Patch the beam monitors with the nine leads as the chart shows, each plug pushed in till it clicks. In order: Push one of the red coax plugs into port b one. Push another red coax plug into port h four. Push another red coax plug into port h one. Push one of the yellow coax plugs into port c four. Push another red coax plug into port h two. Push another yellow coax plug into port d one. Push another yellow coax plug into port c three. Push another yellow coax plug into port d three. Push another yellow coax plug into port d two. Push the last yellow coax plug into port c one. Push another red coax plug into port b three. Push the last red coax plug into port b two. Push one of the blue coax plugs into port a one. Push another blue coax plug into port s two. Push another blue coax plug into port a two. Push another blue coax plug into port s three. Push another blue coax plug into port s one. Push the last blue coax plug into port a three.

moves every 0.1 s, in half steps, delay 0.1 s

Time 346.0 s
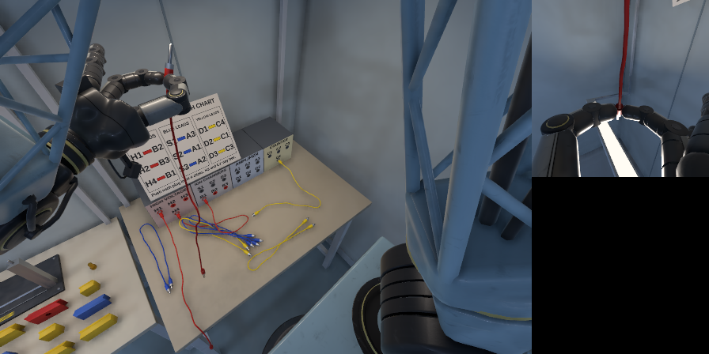C549 R460547350542496591409500542006t500483658i530627655m500512661r470626656e513469282

hold
hold
hold
R498508476499500501500
R497520449496500504500
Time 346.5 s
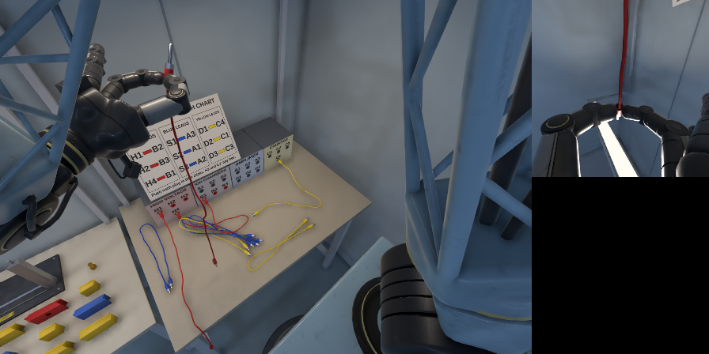C549 R460548349542497591409500542006t500483658i530627655m500512661r470626656e513469282

R492536417492496506500
R492548402489494506500
R492552414489492506500
R493550436490492507500
R491550452490494507500
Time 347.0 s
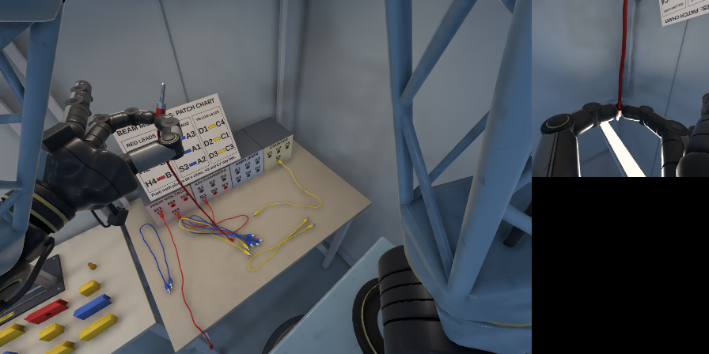C549 R458558330537505593407499537006t500483658i530627655m500512661r470626656e509470277

R491548458490494504500
R490546468490494504500
R490542482490494504500
R491540492492494506500
R490540493493494504500
